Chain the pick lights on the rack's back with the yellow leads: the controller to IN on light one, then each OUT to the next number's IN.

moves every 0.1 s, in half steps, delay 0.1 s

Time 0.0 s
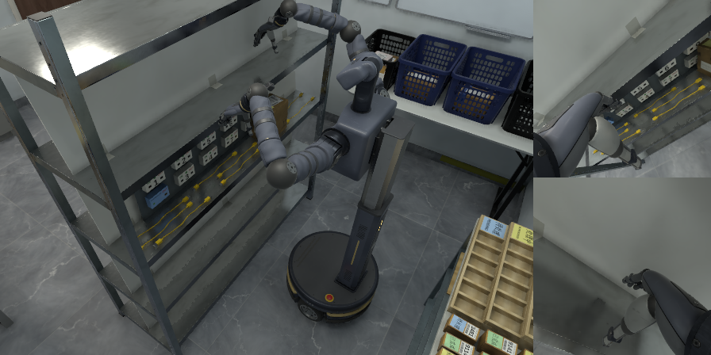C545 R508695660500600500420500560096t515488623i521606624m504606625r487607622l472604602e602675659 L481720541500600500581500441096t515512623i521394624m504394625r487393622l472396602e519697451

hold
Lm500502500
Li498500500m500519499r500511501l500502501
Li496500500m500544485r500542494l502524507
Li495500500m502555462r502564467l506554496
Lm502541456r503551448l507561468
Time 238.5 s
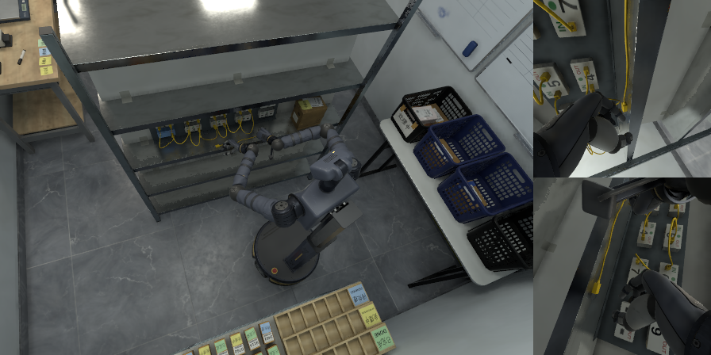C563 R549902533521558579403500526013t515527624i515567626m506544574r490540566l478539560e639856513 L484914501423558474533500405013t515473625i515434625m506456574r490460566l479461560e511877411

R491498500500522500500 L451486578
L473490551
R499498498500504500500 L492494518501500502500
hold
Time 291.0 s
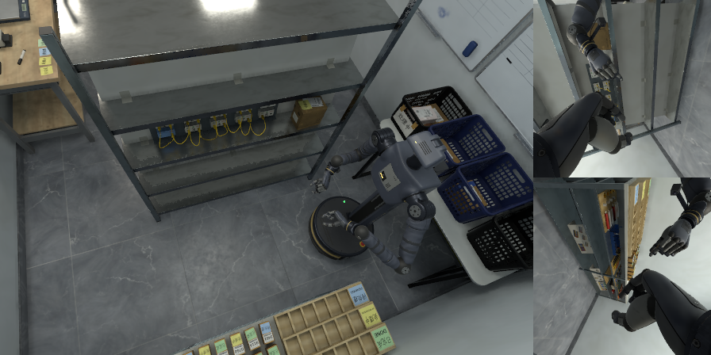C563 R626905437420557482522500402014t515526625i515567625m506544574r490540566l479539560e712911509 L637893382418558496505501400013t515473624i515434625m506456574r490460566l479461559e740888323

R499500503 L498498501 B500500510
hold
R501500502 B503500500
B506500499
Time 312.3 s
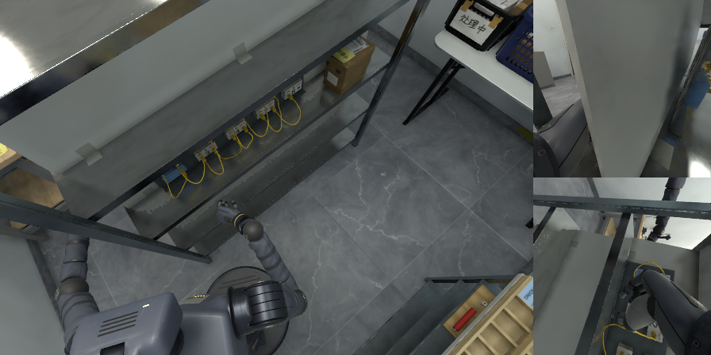C568 R442767328489557581401500487014t515526625i515567625m506544574r490540566l479539560e507773235 L335774356567572520507521402019t515477624i515430625m506456574r490460566l479461559e316740245

L498524502
L498522500
hold
L500504500
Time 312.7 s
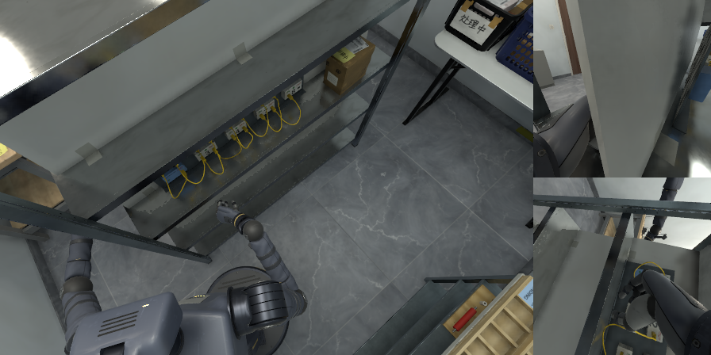C568 R442767328489557581401500487014t515526625i515567625m506544574r490540566l479539560e507773235 L334779356567571520507521402018t516476624i515430625m506456574r490460566l479461559e318742247

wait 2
Lt499496500i500503500
Li500504500
Lt499496500i500504500
Lt499496500i500504500
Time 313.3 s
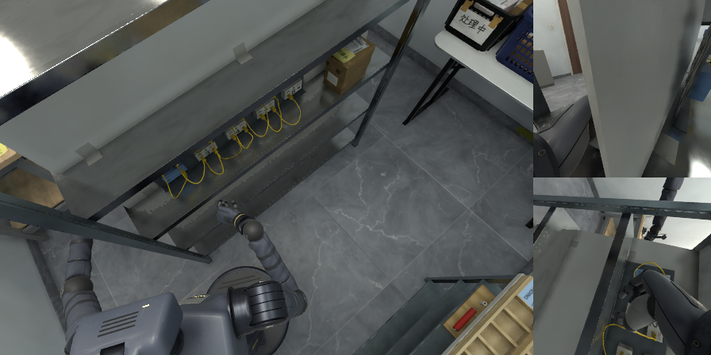C568 R442767328489557581401500487014t515526625i515567625m506544574r490540566l479539560e507773235 L334779356567572519507520402014t516473624i515432625m506456574r490460566l479461559e318742247

Lt499496500i500504500
Lt499496500i500504500
Lt499496500i500504500
Lt499496500i500505500
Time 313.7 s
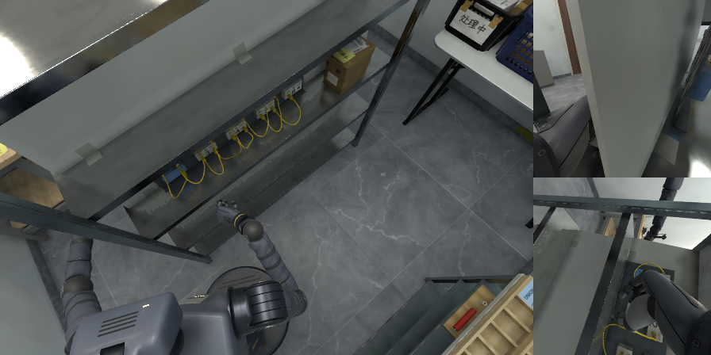C568 R442767328489557581401500487014t515526625i515567625m506544574r490540566l479539560e507773235 L334779356567572519507520402008t516469624i515436625m506456574r490460566l479461559e318742247

Lt499499500i500502500
Lt500495498i501506498m500500499r500500499l500500499
Lt500493497i501507497m500500497r500500497l501500497
Lt501491497i502509497
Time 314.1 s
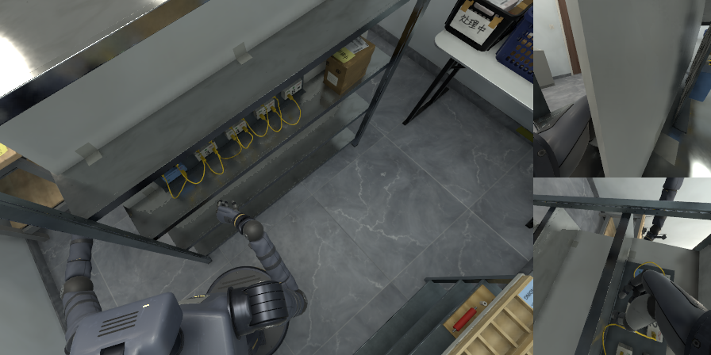C568 R442767328489557581401500487014t515526625i515567625m506544574r490540566l479539560e507773235 L334779356567572520507521402004t515467624i516439625m506456573r490460565l479461558e318742247

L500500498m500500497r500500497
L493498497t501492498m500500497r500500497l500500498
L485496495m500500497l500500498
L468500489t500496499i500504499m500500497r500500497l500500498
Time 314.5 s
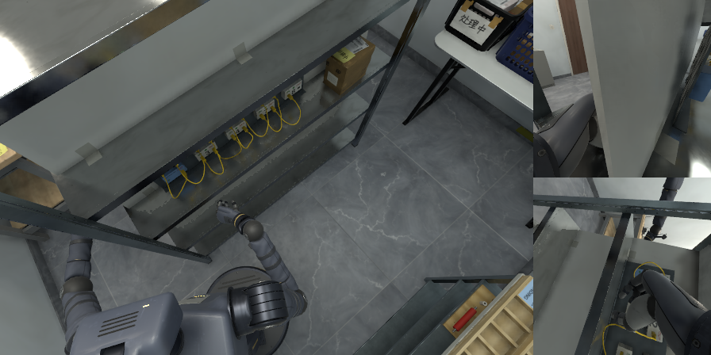C568 R442767328489557581401500487014t515526625i515567625m506544574r490540566l479539560e507773235 L333779356567572520507521402000t516463623i517442624m506456570r491460562l479461556e318742247

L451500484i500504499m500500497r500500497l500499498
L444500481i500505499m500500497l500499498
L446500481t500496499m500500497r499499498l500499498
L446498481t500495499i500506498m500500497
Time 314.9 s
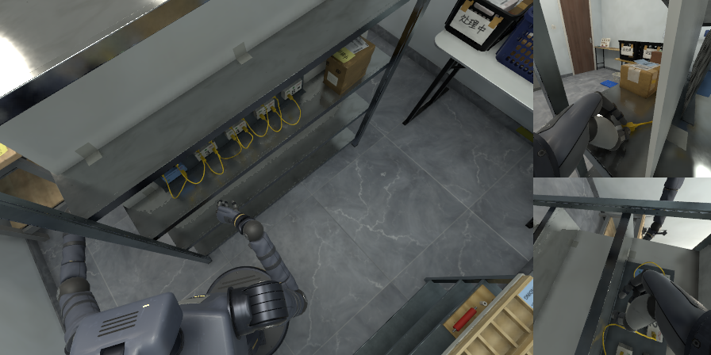C568 R442767328489557581401500487014t515526625i515567625m506544574r490540566l479539560e507773235 L322779352567571520507521402000t515463623i516443624m506456566r490460558l479460553e316740246

L448498483i501506498r500499499l500499499
L459500489t501494499i501507498m500499498r500499499l500499499
L477502494t501493498
L491502497t501495499i501506498r500499499
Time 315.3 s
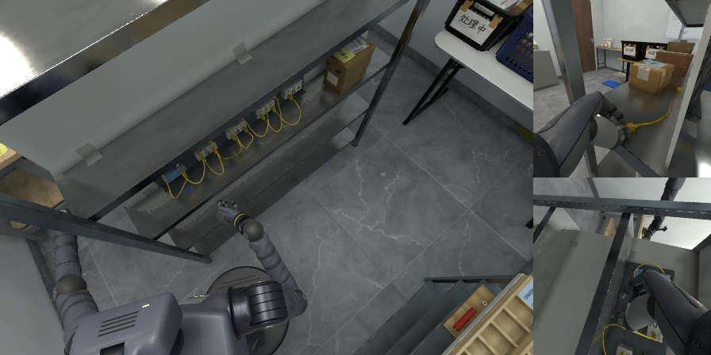C568 R442767328489557581401500487014t515526625i515567625m506544574r490540566l479539560e507773235 L313779349567571520507521402000t515462623i516443625m506455563r490459557l478459552e315738247

Lt500498499i500504498m500500501r500498499
Lt500497499i501505498r500499500
Ll500500501
Lt500497499i500503499
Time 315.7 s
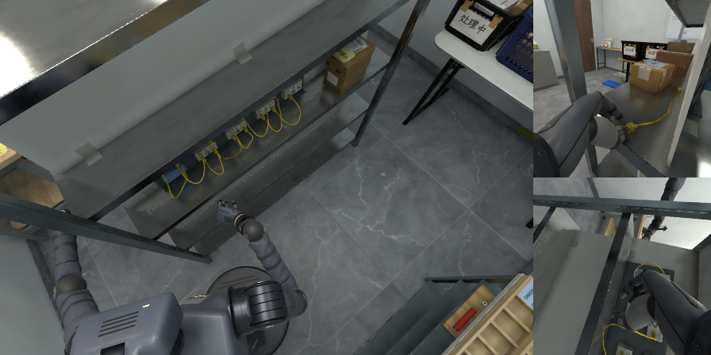C568 R442767328489557581401500487014t515526625i515567625m506544574r490540566l479539560e507773235 L313779349567571520507521402000t515463623i516443624m506455564r490458557l478459551e315738247

Lt500499500i500501500l501500500
Lt500501500i500499500l500500499
Lt500502500i500498500r500500499
Lt500504500i499496500
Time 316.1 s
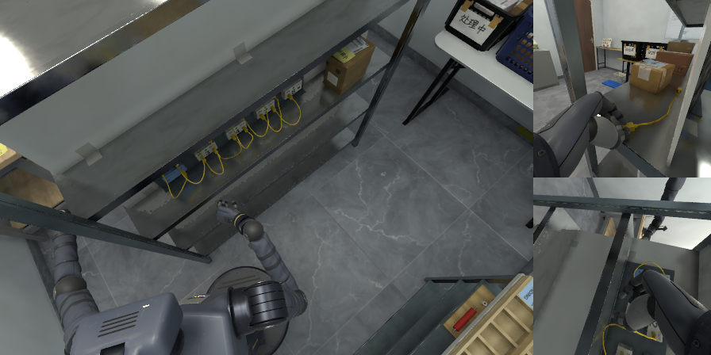C568 R442767328489557581401500487014t515526625i515567625m506544574r490540566l479539560e507773235 L313779349567572520507521402000t515464623i517443624m506455564r490458557l478459551e315738247

Lt500505500i499495500
Lt500508501i499491501m500500502r500502503l501501504
Li499490501m500501507r500502506l501501503
Lt500505501i499491501m500501505r500501506l501502506
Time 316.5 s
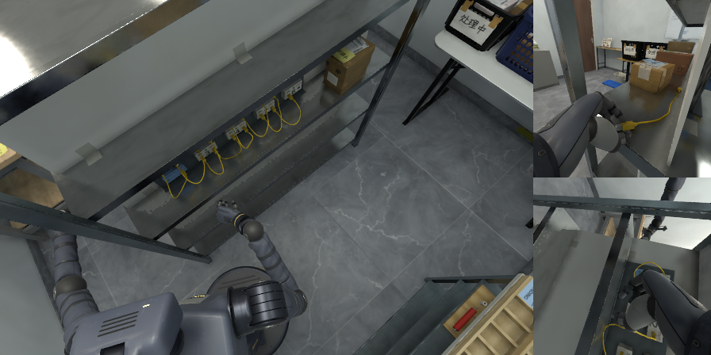C568 R442767328489557581401500487014t515526625i515567625m506544574r490540566l479539560e507773235 L313779349567572520507520402010t515470624i516435625m506455565r490459558l478459553e315738247

Li500498500r500500503l500500503
Li500502500m500500502r500500502l500500503
L500498500r500500502l500500502
Lm500500502
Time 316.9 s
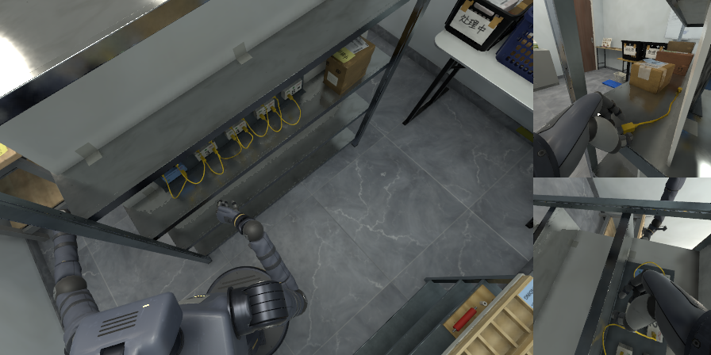C568 R442767328489557581401500487014t515526625i515567625m506544574r490540566l479539560e507773235 L313779349567572520507520402014t515473625i515432625m507456571r490460563l478460558e315738247

L498492500m500500502r500500502
L498488500m500500502r500500502l500500501
L498486500m500500502
L500484502498500500500m500500502
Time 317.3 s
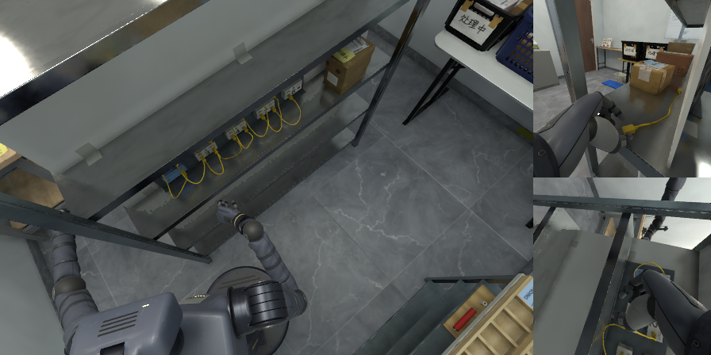C568 R442767328489557581401500487014t515526625i515567625m506544574r490540566l479539560e507773235 L312777349567572520507520402014t515473625i515432625m507456572r490460565l478460559e315737247

L505478505487500508500l501501501
L510478508476502516500
L510484510473502519500
L512494510475502519500
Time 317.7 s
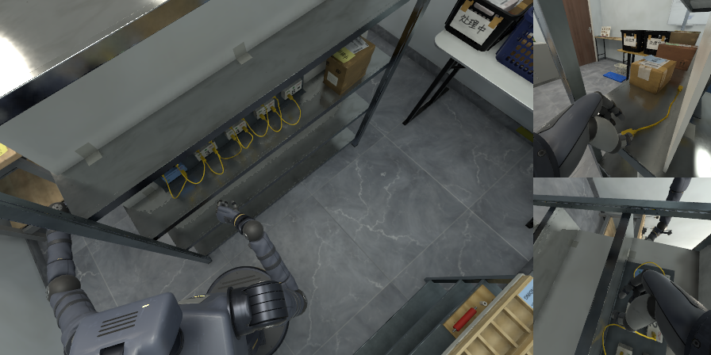C568 R442767328489557581401500487014t515526625i515567625m506544574r490540566l479539560e507773235 L314773350560580508504506400014t515473625i515432625m507456574r490460566l479461560e312732249

L507498505484500511500e495478515
hold
hold
hold
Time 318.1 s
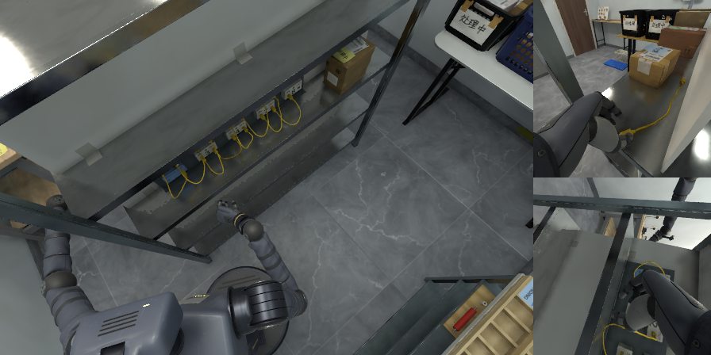C568 R442767328489557581401500487014t515526625i515567625m506544574r490540566l479539560e507773235 L314773350556583502504499400014t515473625i515432625m507456574r490460566l479461560e312729251

L500500500
hold
L502508498500496500500
L505526493500490500500
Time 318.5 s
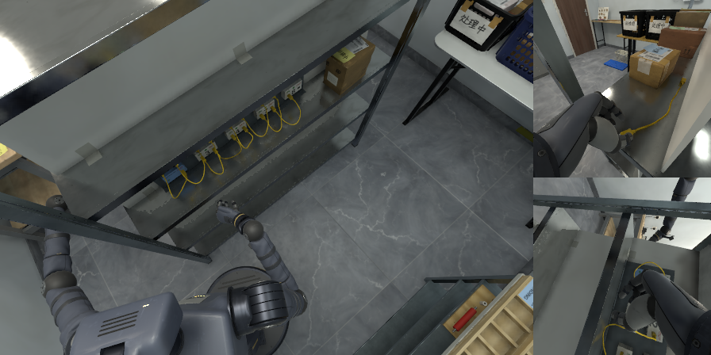C568 R442768328489557581401500487014t515526625i515567625m506544574r490540566l479539560e507773235 L314774350556583503506499400014t515473625i515432625m507456574r490460566l479461560e312729250

L503534493500490500500
L502530498500494500500
L502522502
hold
